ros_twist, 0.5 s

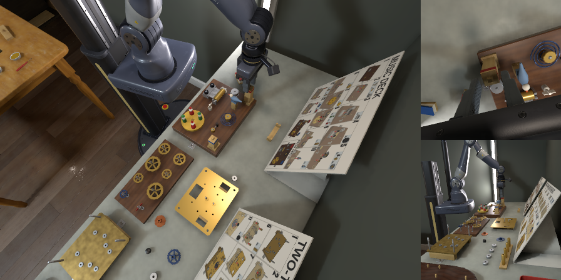R 447 -1 127, 1 0 -100, -24 -97 0, 33. Base. Camera 543 -486 720, -22 37 -90, 93 37 -8

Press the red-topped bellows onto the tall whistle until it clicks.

twist: {linear: {x: -0.090, y: 0.160, z: 0.033}, angular: {x: -0.01, y: 0.00, z: -0.60}}
gripper: {position: 0.047}
cmd_vel: {linear: {x: 0.000, y: 0.000}, angular: {z: 0.000}}
